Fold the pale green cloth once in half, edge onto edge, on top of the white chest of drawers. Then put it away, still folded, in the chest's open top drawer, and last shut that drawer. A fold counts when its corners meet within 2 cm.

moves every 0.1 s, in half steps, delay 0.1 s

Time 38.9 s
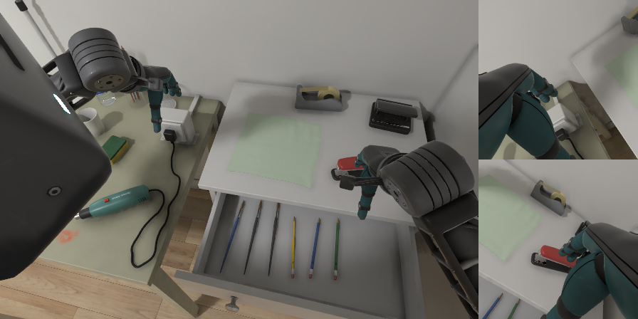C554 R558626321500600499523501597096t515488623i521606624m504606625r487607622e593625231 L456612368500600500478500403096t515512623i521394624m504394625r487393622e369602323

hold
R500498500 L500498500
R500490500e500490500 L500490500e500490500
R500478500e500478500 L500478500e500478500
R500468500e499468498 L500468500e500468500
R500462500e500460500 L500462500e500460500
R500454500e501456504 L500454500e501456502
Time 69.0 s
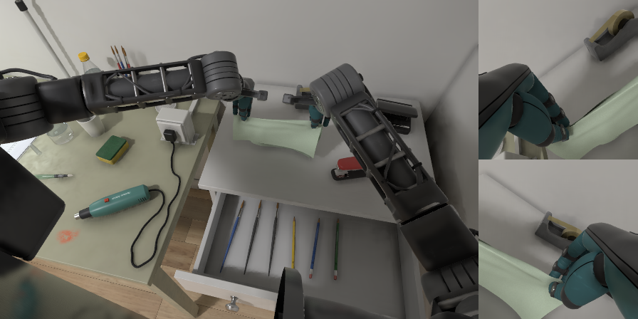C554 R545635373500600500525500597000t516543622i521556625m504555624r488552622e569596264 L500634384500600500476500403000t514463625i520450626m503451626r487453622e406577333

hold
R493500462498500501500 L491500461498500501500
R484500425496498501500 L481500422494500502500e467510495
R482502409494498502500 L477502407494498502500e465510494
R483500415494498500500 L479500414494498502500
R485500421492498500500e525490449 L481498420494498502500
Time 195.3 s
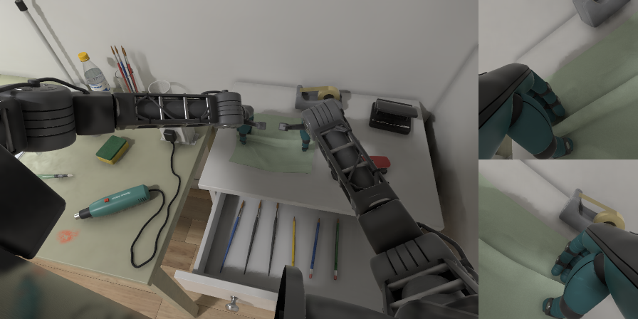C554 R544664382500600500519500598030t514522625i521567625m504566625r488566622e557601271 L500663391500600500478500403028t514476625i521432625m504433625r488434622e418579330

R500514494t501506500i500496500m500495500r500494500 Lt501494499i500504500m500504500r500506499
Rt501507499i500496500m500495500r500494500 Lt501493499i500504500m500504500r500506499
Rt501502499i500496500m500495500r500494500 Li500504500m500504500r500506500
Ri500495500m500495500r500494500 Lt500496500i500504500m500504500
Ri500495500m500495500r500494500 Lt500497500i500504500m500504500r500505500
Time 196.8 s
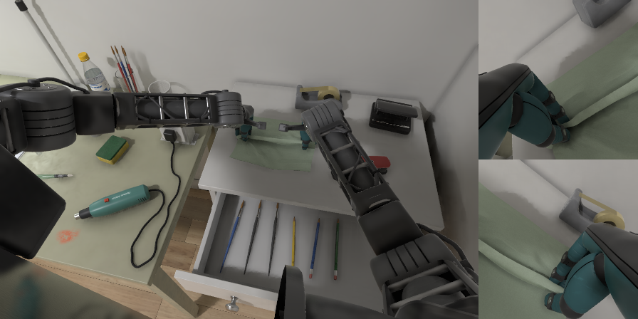C554 R544665382500600500519500598000t515532623i521546624m504548624r487547621e557601270 L500663391500600500478500403000t514464626i521449626m503450626r488453622e418579330

Rm500497499 Lt501486496i500506498m501503498
Rt501512497i499493497m500496499 Lt502480494i499508497m501504498
Rt501513497i498492497m500495499 Lt502479493i499510496m501505498
hold
Rt501513496
Rt501514496
Ri500492497
R500508494 L496508495
R500506494 L496506495
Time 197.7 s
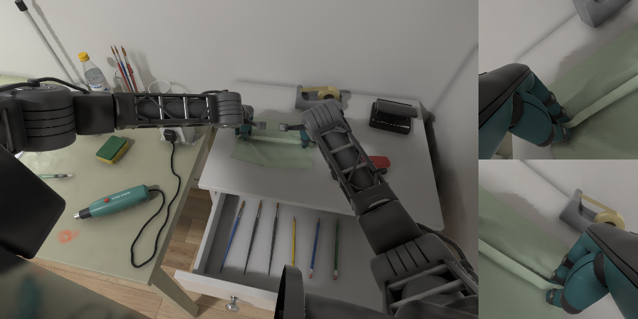C554 R544664382500600500519500598000t515533624i520547624m504546625r487547621e557601270 L500663391500600500478500403000t515463625i522449626m504450626r488453622e418579330

R500500494 L497500497
R500498494 L497496497
R501498498
hold
hold
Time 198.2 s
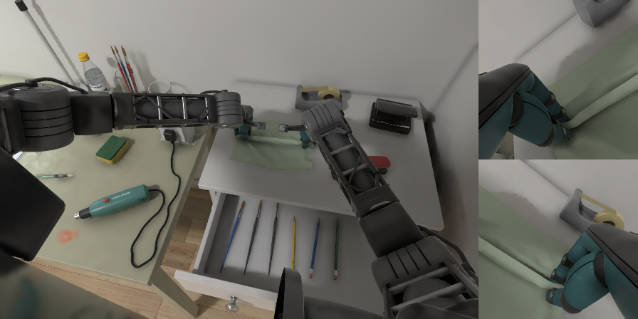C554 R544664381500600500519500598000t515534624i521547625m504545625r487547621e557601270 L499662391500600500478500402000t515463625i522449626m504449626r488453622e417579330

hold
R500492500 L500494500
R500486500 L500486500
R500482500 L501482502
R500482500 L501482502
R500484500 L500484500
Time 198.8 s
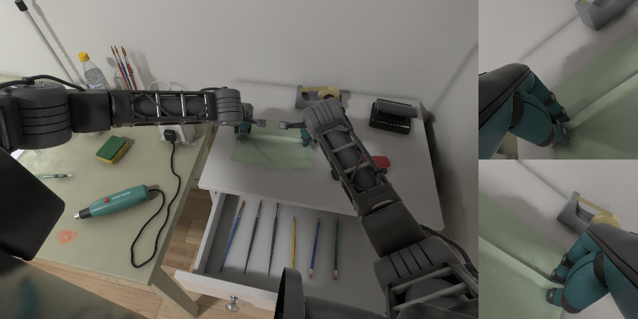C554 R544661381500600500519500598000t515534624i521547625m504545625r487547621e558601269 L499659391500600500478500402000t515463625i522449626m504449626r488453622e416578331

R498484501 L500484500
R498482501 L502484499e496488507
R500484500 L502484499
R502490499
hold
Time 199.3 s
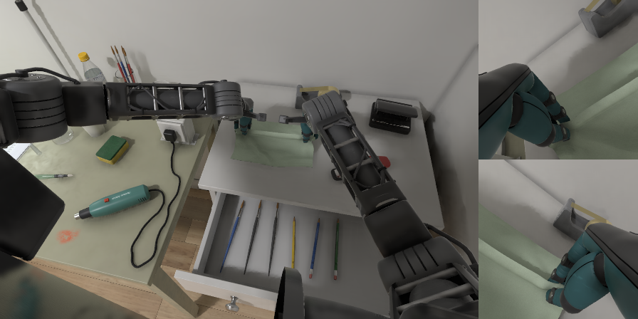C554 R543657381500600500519500598000t515534624i521547625m504545625r487547621e559600269 L500655391500600500478500402000t515463625i522449626m504449626r488453622e414576333

hold
L500500500
hold
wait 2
R500466500 L499466498
R499434498 L499434498
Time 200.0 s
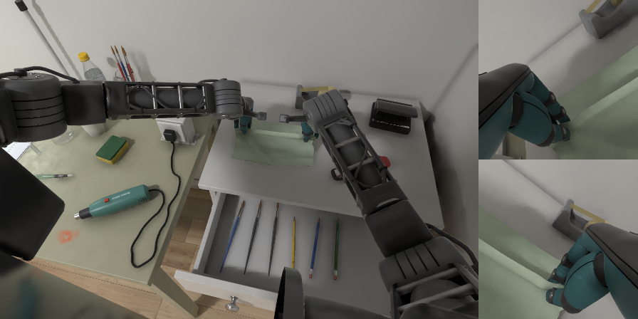C554 R544656381500600500519500598000t515534624i521547625m504545625r487547621e559600269 L500654391500600500478500402000t515463625i522449626m504449626r488453622e414576333

R499424496 L499424498
R498436492e523488500 L498434494e480472516
R499450488 L499450490e483476513
R499464488 L499464488e486484508
R494480479498500501500 L496480478498500501500
